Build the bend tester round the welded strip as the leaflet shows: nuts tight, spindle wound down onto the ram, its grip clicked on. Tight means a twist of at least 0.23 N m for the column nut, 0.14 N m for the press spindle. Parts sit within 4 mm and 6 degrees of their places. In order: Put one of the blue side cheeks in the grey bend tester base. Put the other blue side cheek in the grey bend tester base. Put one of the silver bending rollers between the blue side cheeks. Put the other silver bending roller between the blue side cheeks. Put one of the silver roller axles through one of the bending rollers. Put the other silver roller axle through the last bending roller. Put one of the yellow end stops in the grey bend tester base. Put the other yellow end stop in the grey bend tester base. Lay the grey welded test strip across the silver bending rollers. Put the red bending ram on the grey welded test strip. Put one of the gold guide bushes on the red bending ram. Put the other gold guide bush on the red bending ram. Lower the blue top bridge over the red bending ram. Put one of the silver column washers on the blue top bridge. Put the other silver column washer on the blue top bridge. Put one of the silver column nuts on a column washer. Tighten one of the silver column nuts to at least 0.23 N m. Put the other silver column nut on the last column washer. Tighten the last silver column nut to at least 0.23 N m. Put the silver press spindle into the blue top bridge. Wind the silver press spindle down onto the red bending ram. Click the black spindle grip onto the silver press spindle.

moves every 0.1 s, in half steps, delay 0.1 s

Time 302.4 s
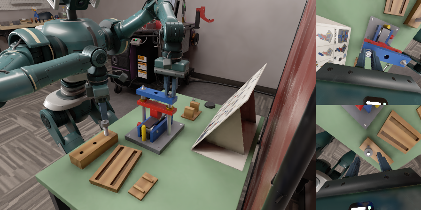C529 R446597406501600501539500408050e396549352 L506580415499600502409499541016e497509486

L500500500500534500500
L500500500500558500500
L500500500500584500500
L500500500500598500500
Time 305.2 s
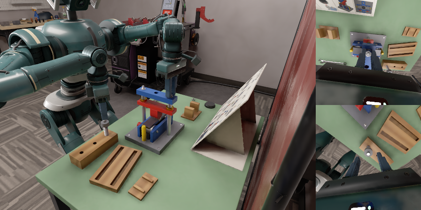C529 R446597406502600501539500408050e396549352 L507580411498600500429499430016e508529489

L498502500500532500500
L498502500500516500500
hold
hold
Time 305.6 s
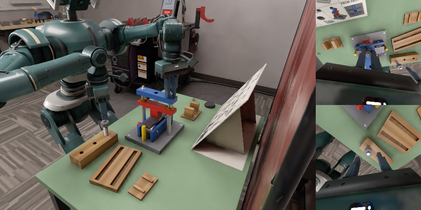C529 R446597406501600501539500408050e396549352 L507580412498600500419499442016e508529489

L498500500500500500515
L498500500500500500511
hold
hold
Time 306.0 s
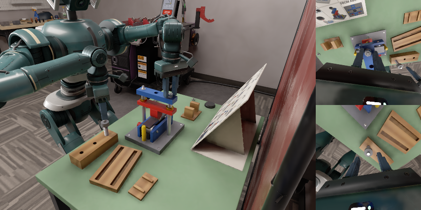C529 R446597406501600501539500408050e396549352 L507580412498600500418499442027e508529489

L502500500500496500500
L502500500500478500500
L500500500500454500500
L500500500500428500500
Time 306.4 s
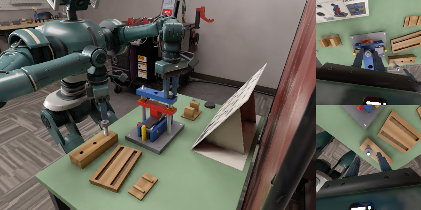C529 R446597406501600501539500408050e396549352 L507581411498600500430499428027e508529489

L500500500500408500500
L500500500500400500500e498486500
L500500500500398502500
L498500500500396500500
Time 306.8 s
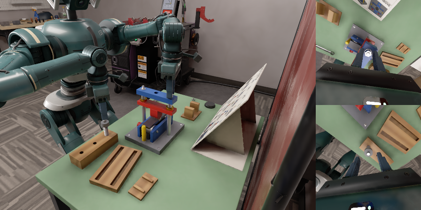C529 R446596406501600501539500408050e396549352 L510580410499600499497499400027e508527489

L500502500500398500500
L500500500500398500500
L500498500500396500500e494484500
L500500500500396500500
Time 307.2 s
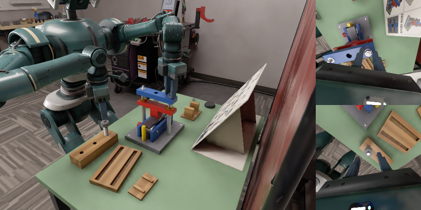C529 R446597406501600501539500408050e396549352 L512581412500600498569499428027e507524489

L500500500500398500500
L500500500500398500500
L500500500500398500500
L500500500500398500500
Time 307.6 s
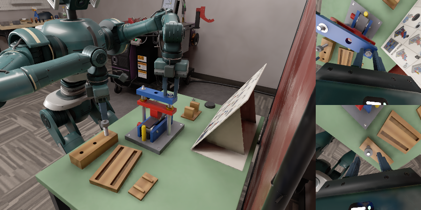C529 R446597406501600501539500408050e396549352 L513581414501600499599499488027e506523489

L500500500500396498500e492480500
L500500500500398498500
L500498500500398500500
L500500502500398500500
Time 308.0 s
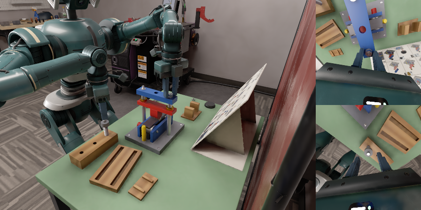C529 R446597406502600501539500408050e396549352 L512580417502600500571498570027e504519488

L500500500500398500500
L500500500500396500500
L500500500500398500500e488480497
L500500500500398500500
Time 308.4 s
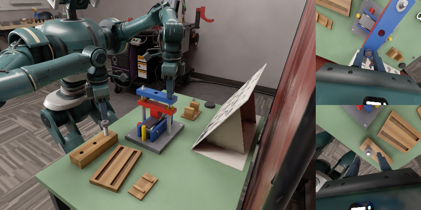C529 R446597406501600501539500408050e396549352 L509581418501600502501498600027e502515488

L500498500500396500500
L500500500500398500500
L500500500500402500500
L500500500500416500500
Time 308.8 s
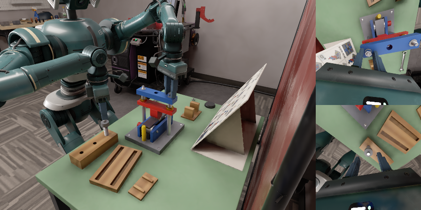C529 R446597406501600501539500408050e396549352 L507581416500600502430498572027e500512487

L500498498500434500500
L500500500500458500500
L500500500500476500500
L500500500500490500500
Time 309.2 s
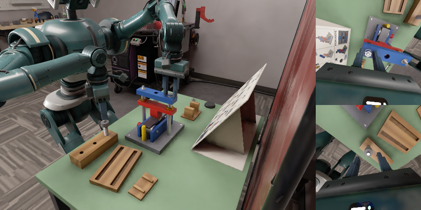C529 R446597406501600501539500408050e396549352 L506580415499600502409498542027e499510487

hold
L500500500
hold
L500500500500500500473
hold
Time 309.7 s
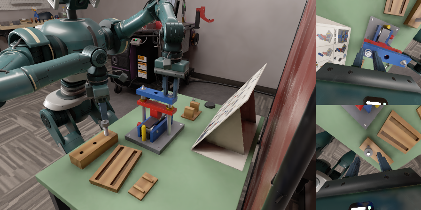C529 R446597406501600501539500408050e396549352 L506580415499600502409499541022e499510487

hold
hold
L500500500500504500500
L500500500500522500500
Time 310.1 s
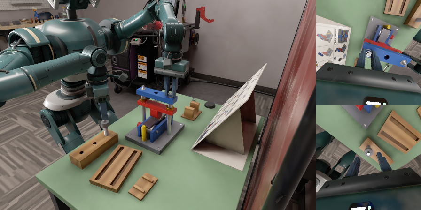C529 R446597406501600501539500408050e396549352 L506580415499600502409499542016e499510487

L500500500500546500500
L500500500500572500500
L500500500500592500500
L500500500500600500500e508512502
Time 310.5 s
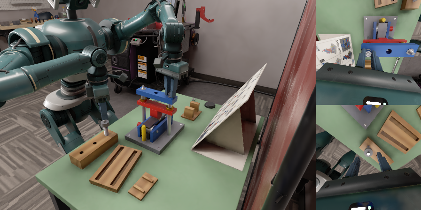C529 R446597406501600501539500408050e396549352 L507580417500600502442498582016e501513487

L500500500500602500500
L500500500500602500500
L500502500500602500500
L502502500500602500500
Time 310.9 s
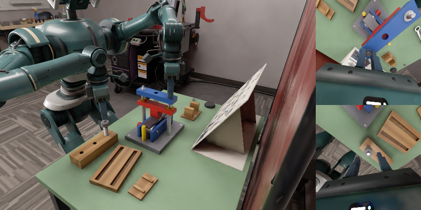C529 R446597406501600501539500408050e396549352 L510581418502600501517498598016e503516488

L502502500500602500500
L502502498500602500500
L500502498500602500500
L500502498500602500500
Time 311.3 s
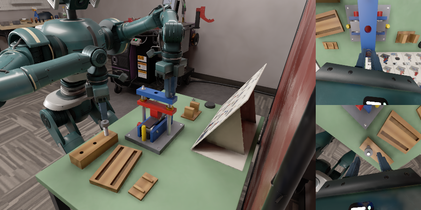C529 R446597406502600501539500408050e396549352 L512581416502600500582498557016e505520489

L500502498500604500500e504508502
L500502498500602500500
L500502498500602500500
L500502498500604500500
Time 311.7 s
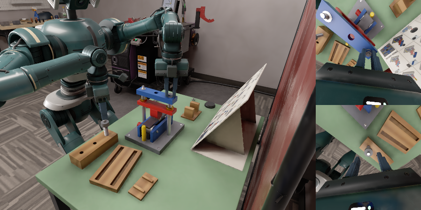C529 R446597406502600501539500408050e396549352 L513581414502600499598498483016e506522489

L500502498500604500500
L500502498500602500500
L498502498500604500500
L498502498500604502500
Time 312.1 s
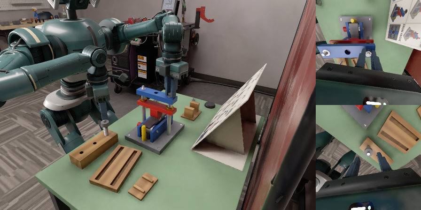C529 R446597406501600501539500408050e396549352 L512581411500600498556498417016e507525489

L498502498500602502500
L498502498500604500500e500506500
L498502498500604500500
L498502500500602500500
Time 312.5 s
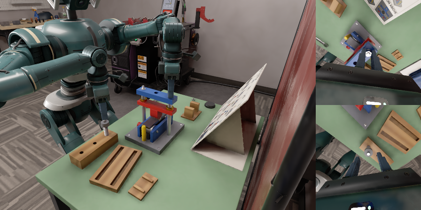C529 R446597406501600501539500408050e396549352 L509581410499600499481499402016e508527489

L498502500500600500500
L498502500500586500500
L498502500500568500500
L498502500502544500500
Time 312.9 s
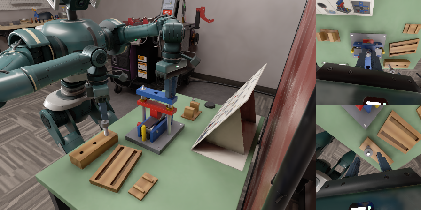C529 R446597406501600501539500408050e396549352 L507581411498600499425498433016e509530489

L498502500502524500500
hold
hold
L498502500500500500515
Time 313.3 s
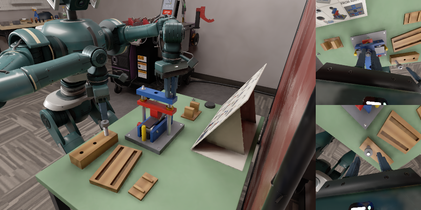C529 R446597406501600501539500408050e396549352 L507581412499600500419499442016e508530489

L498502500500500502511
hold
hold
L502498502500496500500
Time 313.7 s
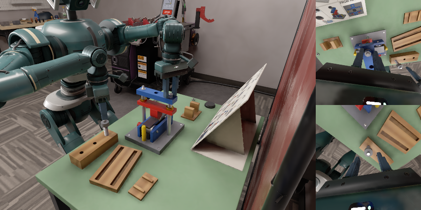C529 R446597406501600501539500408050e396549352 L507581412498600500419498442027e508530489

L502498502500478498500
L500500500500454498500
L500500498500428500500
L500500500500408502500e496486500
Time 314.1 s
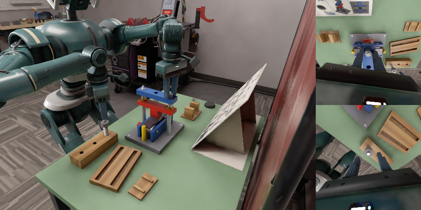C529 R446597406501600501539500408050e396549352 L507581411498600500436499423027e509530489

L500500500500400500500
L500500500500398500500
L500500500500398500500
L502500500500396500500
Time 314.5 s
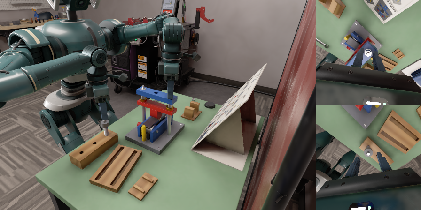C529 R446597406501600501539500408050e396549352 L511581411499600498517499401027e508527489

L500498500500398500500
L498500500500398500500
L498500500500398500500
L500500500500398500500e496482498
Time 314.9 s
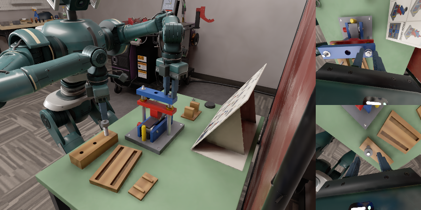C529 R446597406501600501539500408050e396549352 L513581412500600498582499443027e507525489

L502500500500398500500
L500500500500398500500
L500500500500396500500
L500498500500396500500
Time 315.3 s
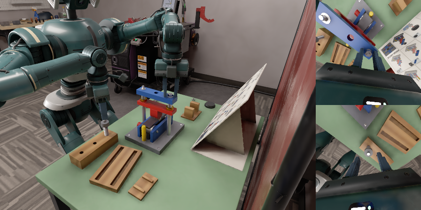C529 R446597406501600501539500408050e396549352 L513581415501600499598499517027e506521489

L500500500500396500500
L500500500500398500500
L500500500500398500500e488480497
L500500500500398500500
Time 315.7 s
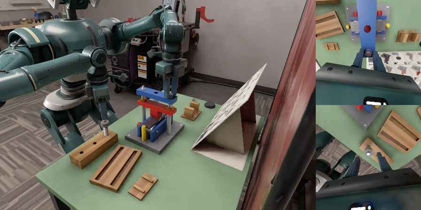C529 R446597406501600501539500408050e396549352 L511581417501600500556499583027e504518489

L500498500500398500500
L500500500500398500500
L500500500500398500500
L500500500502398500500
